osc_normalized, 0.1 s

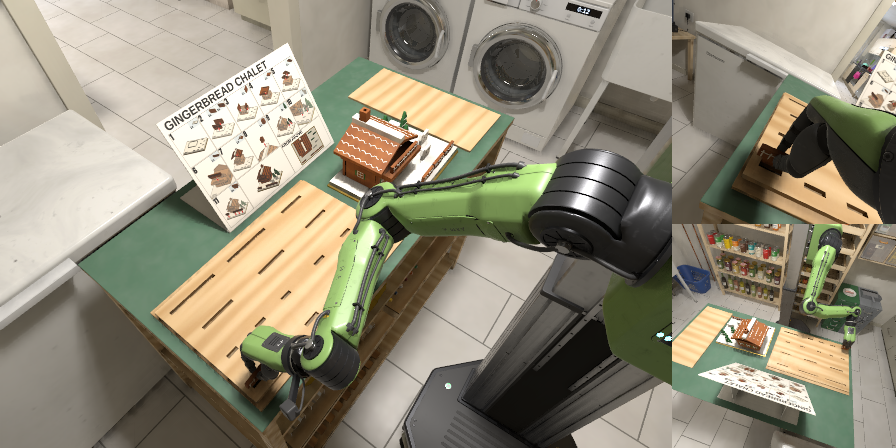R 362 -502 61, 17 -19 -97, -5 -98 18, 0, tips 15 37 124, 17 55 126, 6 45 62, -10 42 56. Base. Camera 501 -221 836, -51 -36 -78, -57 82 -1

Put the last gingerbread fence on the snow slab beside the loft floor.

[-0.002, -0.001, 0.078, 0.000, 0.000, 0.000, 1.00, 0.000, 0.000, 0.000, 0.000, 0.000, 0.000, 0.000, 0.000, 0.000, 0.000, 0.000, 0.000, 0.000, 0.000, 0.000]
